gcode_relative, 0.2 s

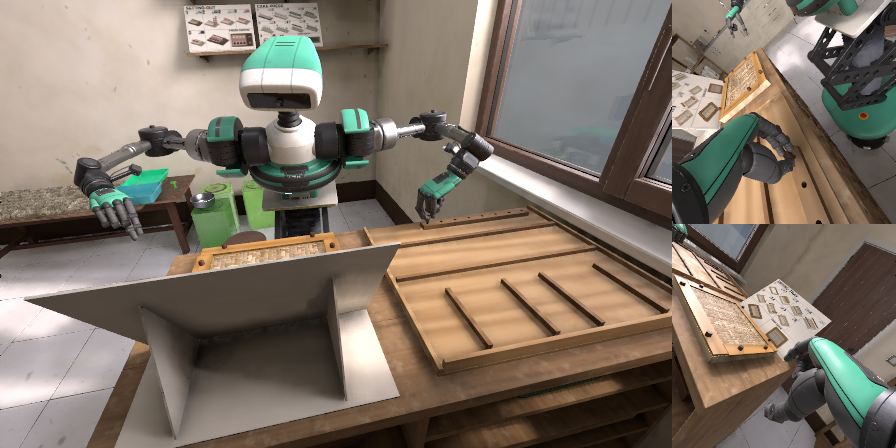R 425 -383 113, 35 33 -88, 64 60 48, 50, tips 15 2 124, 15 91 125, 6 44 74, -9 40 66, -21 40 59. L 336 391 50, 0 0 -100, -10 99 0, 6, tips 15 -36 124, 24 -57 125, 6 -57 125, -9 -40 60, -21 -39 54. Base. Camera 1098 70 476, -87 5 -49, 8 100 -4

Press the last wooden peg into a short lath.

T1 G91 G1 X0.0 Y0.0 Z0.0 A0.0 B0.0 C0.0 S50.1
T2 G91 G1 X-0.5 Y-0.8 Z14.6 A0.0 B0.0 C0.0 S0.0
T2 M100 (ring) 0.0 -0.9 -1.5
T2 M100 (little) -0.2 -1.0 -0.6
